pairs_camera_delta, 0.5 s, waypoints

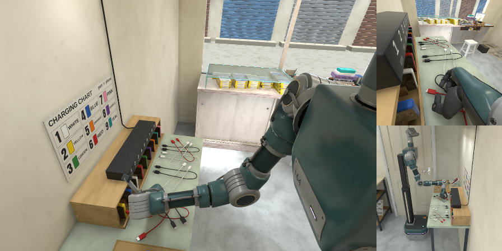R -166 297 856, -41 51 75, 68 -37 63, 10, tips 17 29 106, 18 64 107, 7 43 74, -10 41 66, -22 39 59. Base. Camera 731, 3 -84 -54

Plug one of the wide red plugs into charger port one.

position x=-15 y=+10 z=+22 rotation rx=+0.2 ry=-4.9 rz=-3.0 grip=+1 thumb thumb_x=+0 thumb_y=-1 thumb_z=+0 index index_x=+0 index_y=+1 index_z=+0 middle middle_x=+0 middle_y=+0 middle_z=-1 ring ring_x=+0 ring_y=+0 ring_z=+0 little little_x=+0 little_y=+0 little_z=-1 | base forward=+0 left=+0 turn_left=+0.0
